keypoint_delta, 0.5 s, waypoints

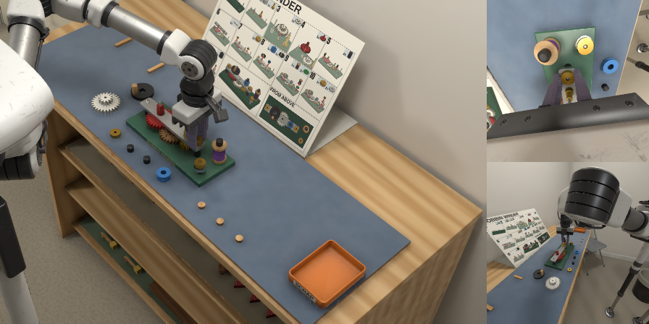R -44 1160 1181, 0 100 0, -63 0 -78, 23. Base. Camera 1235, 4 72 69, 100 -5 0

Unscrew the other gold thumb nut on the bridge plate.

R501498499505500508493500493 B500500500
